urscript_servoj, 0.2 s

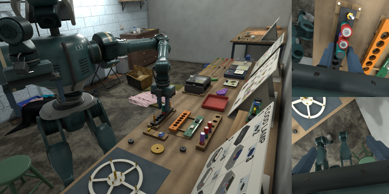R joints -37 142 57 112 -52 81 -121, 379 -161 1082, 0 0 -100, 0 -100 0, 110. L joints 88 84 -101 126 -98 80 -27, 330 349 859, 0 0 -100, 94 34 0, 30. Torso joints 355. Base. Camera 969 -195 1328, -74 51 -44, 59 80 -6
servoj([-0.6515, 2.4708, 1.0009, 1.9610, -0.9044, 1.4146, -2.1135]) # right
rq_move(0) # right
servoj([1.5293, 1.4665, -1.7563, 2.2073, -1.7116, 1.3940, -0.4697]) # left
rq_move(186) # left
set_torso([0.355])
set_base([0.000, 0.000, 0.0000])

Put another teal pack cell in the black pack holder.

rq_move(178) # left
set_base([0.000, 0.000, 0.0004])
